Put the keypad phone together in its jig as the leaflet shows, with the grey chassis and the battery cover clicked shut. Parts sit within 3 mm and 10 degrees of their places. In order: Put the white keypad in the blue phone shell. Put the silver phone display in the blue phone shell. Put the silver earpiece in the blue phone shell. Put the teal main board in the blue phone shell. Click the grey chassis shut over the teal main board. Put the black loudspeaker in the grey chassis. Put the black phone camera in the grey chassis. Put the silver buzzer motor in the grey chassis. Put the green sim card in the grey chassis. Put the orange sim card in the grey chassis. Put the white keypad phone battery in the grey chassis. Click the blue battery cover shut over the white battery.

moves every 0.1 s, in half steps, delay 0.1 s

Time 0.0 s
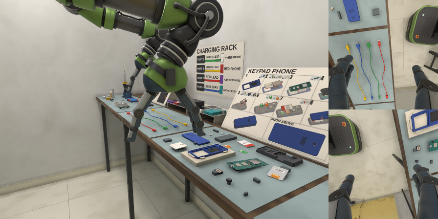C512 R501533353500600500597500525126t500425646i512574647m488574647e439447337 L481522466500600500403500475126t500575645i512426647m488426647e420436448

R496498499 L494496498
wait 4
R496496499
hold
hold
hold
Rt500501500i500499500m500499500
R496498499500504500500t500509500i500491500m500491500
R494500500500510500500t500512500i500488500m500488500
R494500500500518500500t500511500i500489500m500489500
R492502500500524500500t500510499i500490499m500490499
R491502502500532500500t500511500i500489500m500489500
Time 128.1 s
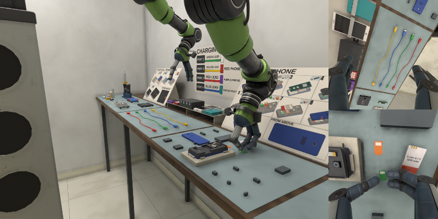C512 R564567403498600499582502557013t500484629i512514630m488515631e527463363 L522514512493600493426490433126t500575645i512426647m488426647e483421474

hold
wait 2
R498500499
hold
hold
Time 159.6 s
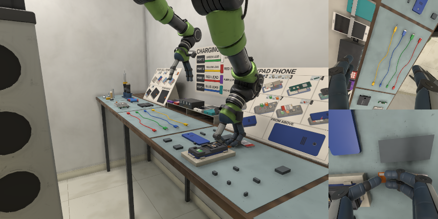C512 R555569415496600497589505545006t500488629i512510630m488510631e531456375 L522514512493600493426490433126t500575645i512426647m488426647e483421474

hold
hold
R497492497
R497486495
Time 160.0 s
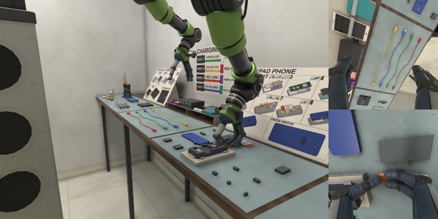C512 R555569415495600497589505545006t500488629i512510630m488510631e531456375 L522514512493600493426490433126t500575645i512426647m488426647e483421474

R497478497
R497472495
R497464497502500501500
R497458495502500499500
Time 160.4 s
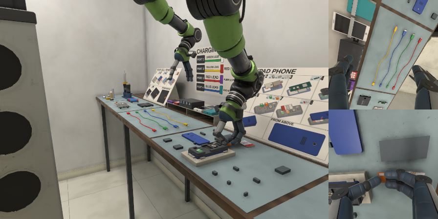C512 R555566415496600497589505545006t500488629i512510630m488510631e528460371 L522514512493600493426490433126t500575645i512426647m488426647e483421474

R494454492
R489456488504500495500
R480464482504500493500
R472474473505500491500
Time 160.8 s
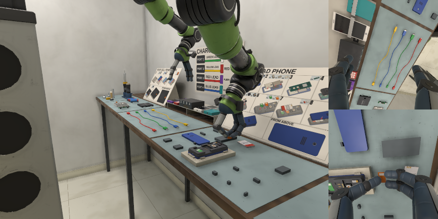C512 R554559414497600499589504545006t500488629i512510630m488510631e522465364 L522514512493600493426490433126t500575645i512426647m488426647e483421474

R465484469505500491500
R461490468505500489500
R461496468505500489500
R461498468505500489500
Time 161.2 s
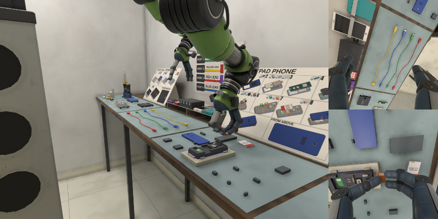C512 R550556410502600501589498545006t500488629i512510630m488510631e512470354 L522514512493600493426490433126t500575645i512426647m488426647e483421474

R462500466505500489500
R462500466505500489500
R462502466508500488500
R461502468508500488500
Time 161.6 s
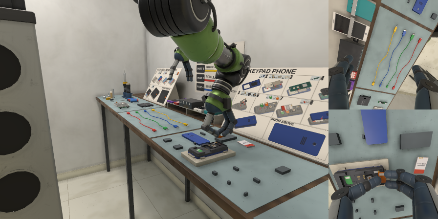C512 R544556405508600504589491545006t500488629i512510630m488510631e504473345 L522514512493600493426490433126t500575645i512426647m488426647e483421474

R459502467506500487500
R459502467505500489500
R461506468505500489500
R465512471505500491500
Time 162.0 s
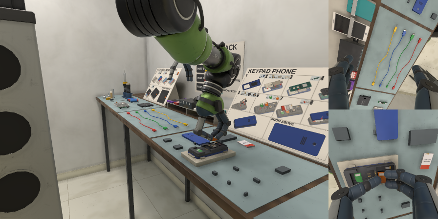C512 R538556400515599507588483544006t500488629i512510630m488510631e497474335 L522514512493600493426490433126t500575645i512426647m488426647e483421474

R473516478504500493500
R480518484504500495500
R488516490
R493512494
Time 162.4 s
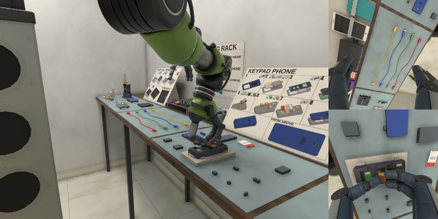C512 R533558396520597510587477544006t500488629i512510630m488510631e493473329 L522514512493600493426490433126t500575645i512426647m488426647e483421474

R497508497
R498504499
hold
hold
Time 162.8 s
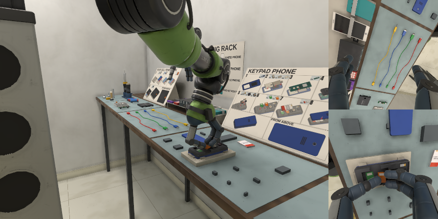C512 R532560395521597511587477544006t500488629i512510630m488510631e492473328 L522514512493600493426490433126t500575645i512426647m488426647e483421474

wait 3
R500500500
hold
Rt500504498i500498500m500498499
hold
hold
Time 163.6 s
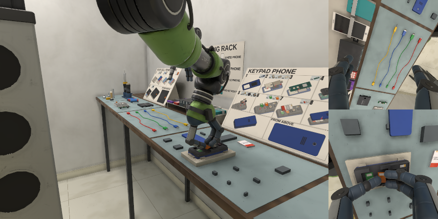C512 R532560396521597511587477544006t500488629i512510630m488510631e492473328 L522514512493600493426490433126t500575645i512426647m488426647e483421474

hold
R499502498
hold
R498504499
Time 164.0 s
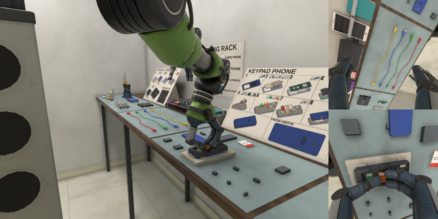C512 R532561396521597511587477544006t500488629i512511631m488511631e492473328 L522514512493600493426490433126t500575645i512426647m488426647e483421474

R500502500498500499500
R500502500
R501502498
R501504498
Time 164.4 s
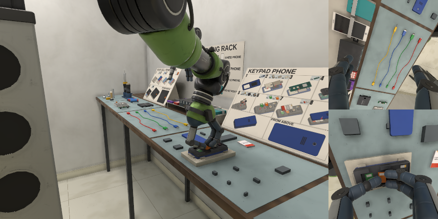C512 R532561396521597510587477544006t500488629i512511631m488511631e493473329 L522514512493600493426490433126t500575645i512426647m488426647e483421474

hold
hold
hold
hold
R498498499
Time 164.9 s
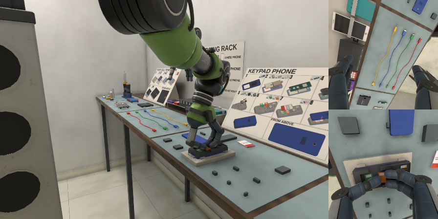C512 R532562396521597510587477544006t500488629i512511631m488511631e493473329 L522514512493600493426490433126t500575645i512426647m488426647e483421474

hold
R496498499
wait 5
Rt500502499i500499499m500499499
Rt500499500i500499500m500499500
Rt500498500i500502500m500502500
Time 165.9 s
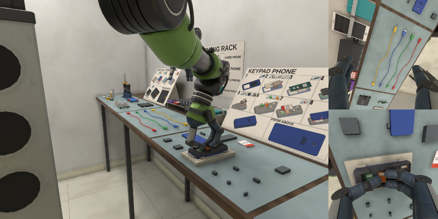C512 R532562396521597510587477544006t500488629i512511631m488511631e493473329 L522514512493600493426490433126t500575645i512426647m488426647e483421474

hold
Rt500499500
hold
hold
R501490498499498502500
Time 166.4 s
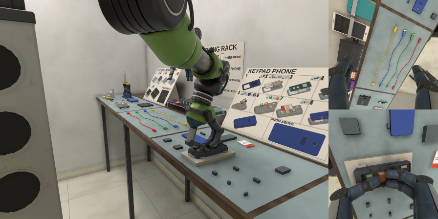C512 R532562396521597510587477544009t500486629i512512631m488512631e493473329 L522514512493600493426490433126t500575645i512426647m488426647e483421474

R504482499499494504500
R510476503498486508500
R513478506495478509500
R518480509493468508500i500500499
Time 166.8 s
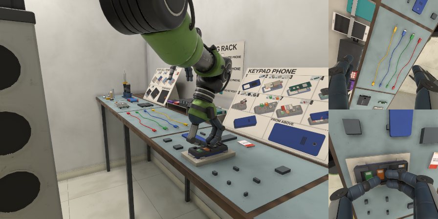C512 R533559396518598510585480548009t500486629i512513631m488513631e493473330 L522514512493600493426490433126t500575645i512426647m488426647e483421474

R522484511493460508500
R524488511493456508500
R526492512494454507500
R525496514494454507500
